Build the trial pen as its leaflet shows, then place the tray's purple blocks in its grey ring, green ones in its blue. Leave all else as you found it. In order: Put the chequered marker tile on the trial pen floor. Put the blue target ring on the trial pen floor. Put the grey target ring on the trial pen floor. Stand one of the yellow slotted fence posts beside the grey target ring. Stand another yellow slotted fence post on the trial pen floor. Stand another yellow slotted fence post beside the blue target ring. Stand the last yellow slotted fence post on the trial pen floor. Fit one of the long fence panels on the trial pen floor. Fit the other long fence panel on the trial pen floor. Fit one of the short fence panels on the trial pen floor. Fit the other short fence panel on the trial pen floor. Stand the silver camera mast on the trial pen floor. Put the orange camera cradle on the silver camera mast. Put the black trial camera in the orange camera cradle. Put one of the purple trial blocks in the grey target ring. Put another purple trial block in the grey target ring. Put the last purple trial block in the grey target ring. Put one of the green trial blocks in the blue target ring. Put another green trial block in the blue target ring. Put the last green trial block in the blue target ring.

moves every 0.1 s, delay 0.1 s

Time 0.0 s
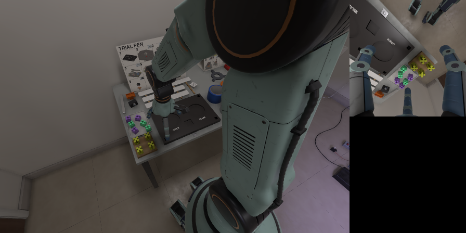C553 R488632341500600500423500437142t500418647i571541647m429541647e522510288

hold
B502498497
B506492488
B511483477
B516476468
B520471461
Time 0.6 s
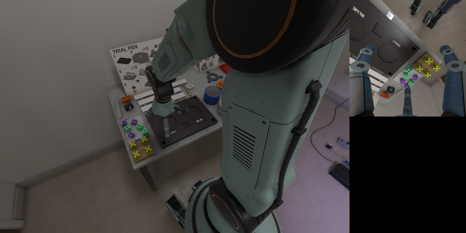C553 R488632341500600500423500437142t500418647i571541647m429541647e522509289

B522468457
B521468457
B519471460
B516475466
B512482476
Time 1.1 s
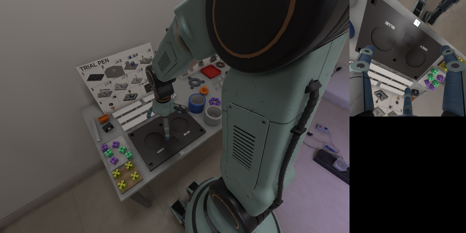C553 R488632340499600500423499437142t500418647i571541647m429541647e522510288

B507491487
hold
hold
hold
hold
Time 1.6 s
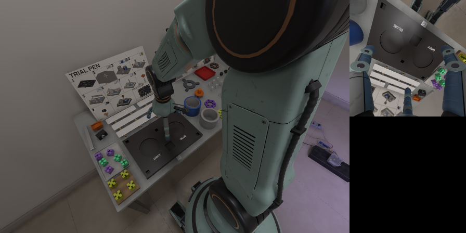C553 R488632341500600500423500437142t500418647i571541647m429541647e522509289

hold
hold
hold
R500503507500499500500t500505500i495497500m505497500
R500506517500497500500t500512500i490494500m510494500
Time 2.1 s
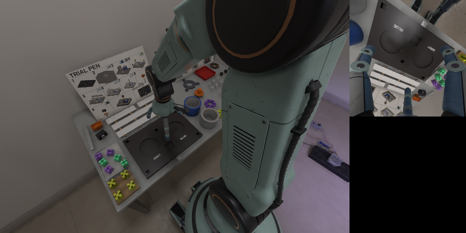C553 R488632342500600500423500436142t500419647i570540647m430540647e522510290

R499510529500496500500i490494500m510494500
R499514539500494500500t500509499i491495499m509495499
R499517546500493500500t500506500i491495500m509495500
R499518549501493500500t500506500i490495500m510495500
R499518550501493500500t500506500i490494500m510494500
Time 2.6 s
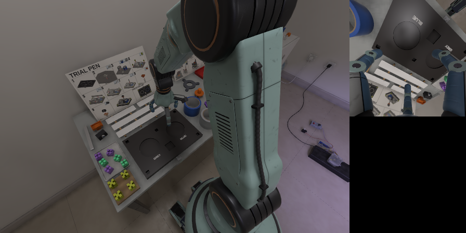C553 R488640363500600499431499428111t500434647i554531647m446531647e515518306

R499518550501492500500t500507500i490494500m510494500
R498518550501492500500t500508500i490494500m510494500
R499518550501492500500t500508500i490494500m510494500
R499518550501492500500t500508500i490494500m510494500
R499518550501493500500t500508500i496498500m504498500
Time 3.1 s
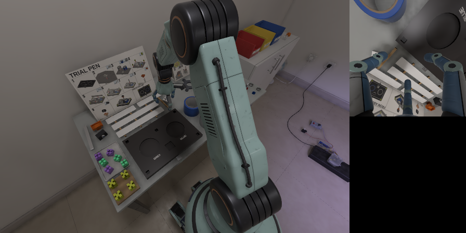C553 R487650390500600499442499418080t500446647i539522647m461522647e511535327

R498517549501493500500t500509500i496498500m504498500
R499518548501493500500t500511500
R499521540501494501500t500503500i494496499m506496499
R499523530501495501500t500511498i483490495m517490495
R499519516t500504499i496498499m504498499
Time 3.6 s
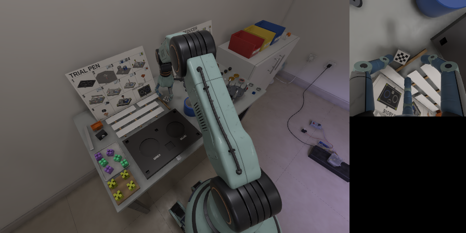C553 R486660413500600499452499412059t500457646i531517646m469518646e510556342

R499515506t500503500i504502501m496502501
R499508501
R500503500501500500500
hold
Ri501501500m499501500
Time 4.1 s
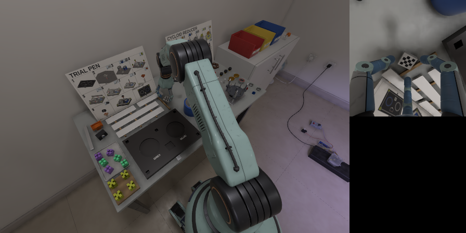C553 R486664415500600500453500412063t500460646i534519647m466519647e510559344

hold
hold
R499508500
R498515500
R498518500
R499515501
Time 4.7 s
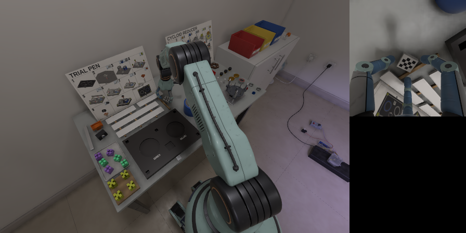C553 R485669415500600500453500412063t500460646i535520647m465520647e509562345

R500509500
hold
hold
R501502500
Rt500506500i495497500m504497501
Rt500512500i490494500m510494501
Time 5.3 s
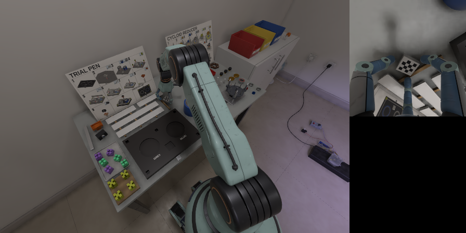C553 R485671415499600500453500412062t500462646i534520647m466520646e509563345

Rt500512500i490494500
Rt500512500i490494500m511494500
Rt500507500i490494500m511493499
Rt500501500i498499499m503498499
Rt500504498i494496497m508495497
Rt500508496i489494494m513493495
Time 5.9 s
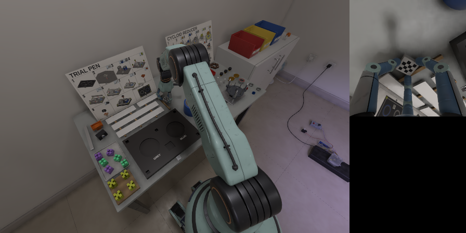C553 R485671415499600500453499412043t500473647i525514647m472517647e509563345

Rt500509496i487493495m514492495
Ri488494495
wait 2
R501494500
R501485497
R501477488500502499500
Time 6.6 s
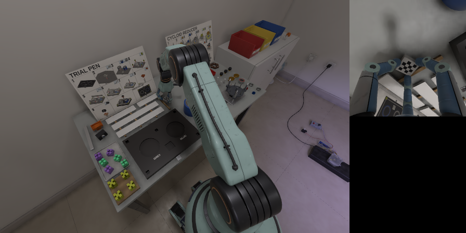C553 R485669415499600500453500412040t500475646i524513646m473515646e509561344

R502476475500503499500
R503483461500504500500t500506499i490495497m510495497
R504491451500506500500t500504500i495497499m505497499
R505495446499506500500t500497503i504502504m497502504
R503497462499504500500t500494503i507504504m493504504
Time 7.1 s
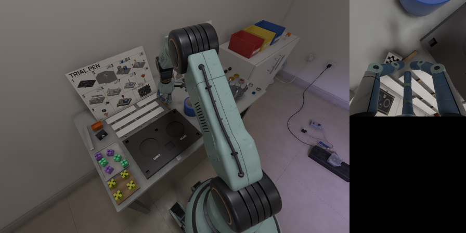C553 R487661396500600501446500416013t500484643i511507642m487508642e510541332

R501499485t500499501i502501502m499501502
R500501498t500499501i503501502m499500502
Rt500502499i498498499m503498499
Rt500505498i493496497m507496497
R500499500t500493501i507504501m494504501
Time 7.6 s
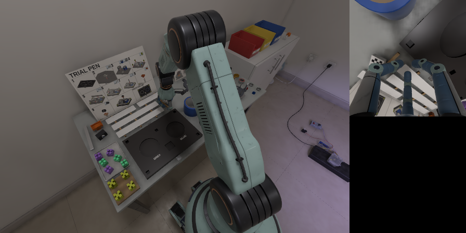C553 R488660389500600500444500417021t500481645i515509645m484509646e510539330

R500495503t500484502i515509502m486508502
R499492508t500484502
R498494520500499500500
R497498532500498500500
R497500542500498500500
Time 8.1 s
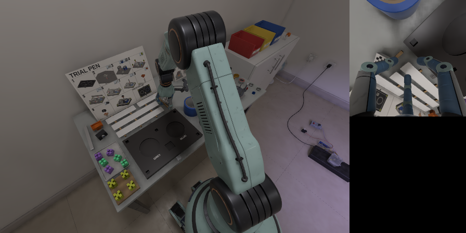C553 R487658395500600500445500417050t500467647i528516647m472516647e510542333

R496501545500497500500
R496507538
R497512528501498500500
R499514515
R500513506
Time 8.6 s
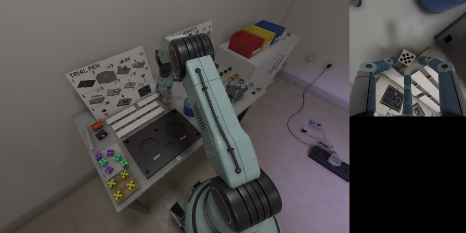C553 R485661414500600499448499414051t500466647i529517647m471517647e509558343

R500508501
hold
hold
hold
hold
R501501499498500502500t500496500i503502500m497502500
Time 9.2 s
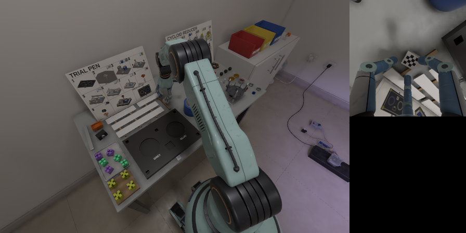C553 R485664415500600500448500414051t500466647i529517647m471517647e509559343

R502503499496500505500
R503505498494500508500i503502500
R503505497493499509500
R503507498495499507500
R501510498497500505500
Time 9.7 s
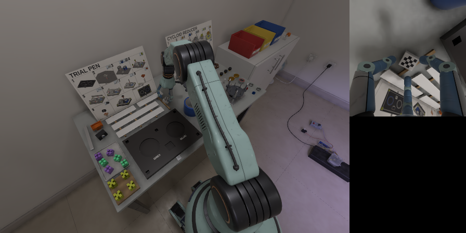C553 R486666413489599491450487415058t500463647i532519647m468518647e513562347

R500512498498500503500
R499512498
R499508499
hold
hold
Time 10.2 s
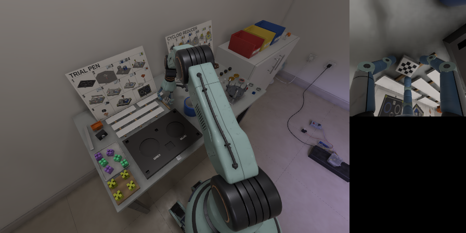C553 R486671413485598489450483415059t500463647i532519647m468518647e514565348

Rt500507500i495497500m506497500
Rt500513500i489494500m511493500
Rt500513500i489494500m511493500
Rt500511500i489494500m510494500
Rt500502499i496498498m505498498
Rt500506497i491495496m510495495
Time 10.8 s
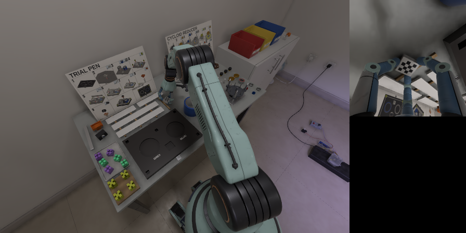C553 R486671413485598489450483415042t500473648i526515648m474514649e514565348

Rt500510495i486492493m515492492
hold
hold
Ri486493494
hold
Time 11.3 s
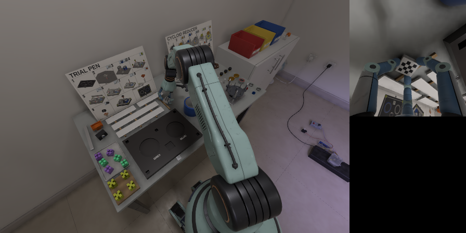C553 R486671413485598489450483415040t500473647i526514647m475514647e514565348

hold
R500492499
R500484497
R501479487500502499500
R502479474500503498500
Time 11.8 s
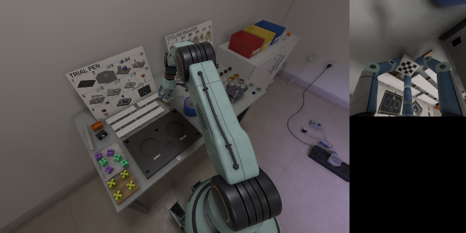C553 R486665410486598489449483415040t500473647i526514647m475514647e514559345

R503485460501505497500
R503492451501506497500
R503496446501506497500
R504496446500506496500i485494495m514494495
R504496446500507496500
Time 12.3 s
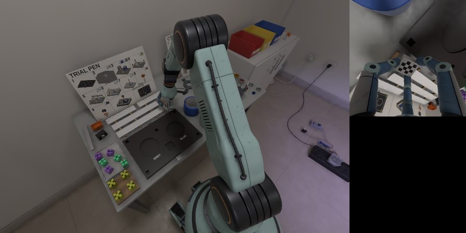C553 R488661384490599493440488421040t500473647i526515647m475514647e513538330

R503497446501507497500
R504497445501506497500
R504497446500506496500
R503496447500507496500
R503496447501507497500
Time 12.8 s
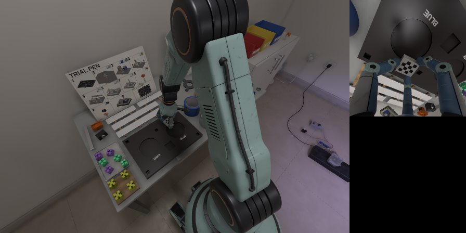C553 R490659355496600496429494429041t500474647i526515647m475514647e512524314

R504497447501506497500
R504499450501506497500
R503506461500505498500
R501513472500503498500
R501516486
